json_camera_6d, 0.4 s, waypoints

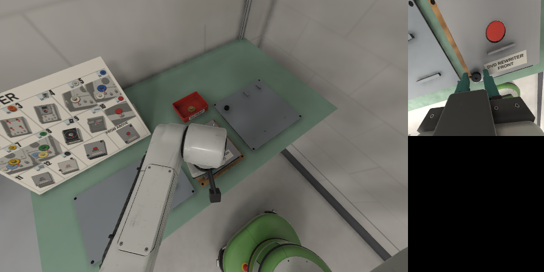R 5 113 485, 0 43 90, 92 -36 17, 33. Base. Head -34 64. Camera 542, 0 -44 -90
{"arm": {"position": [0.005, 0.113, 0.485], "rotation": [-0.400, -0.829, 0.391, 0.916, -0.362, 0.171], "gripper": 0.033}, "base": [0.000, 0.000, 0.000], "head": [-0.602, 1.119]}

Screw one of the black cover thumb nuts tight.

{"arm": {"position": [0.005, 0.113, 0.484], "rotation": [-0.400, -0.829, 0.391, 0.917, -0.361, 0.171], "gripper": 0.000}, "base": [0.000, 0.000, 0.000], "head": [-0.602, 1.119]}
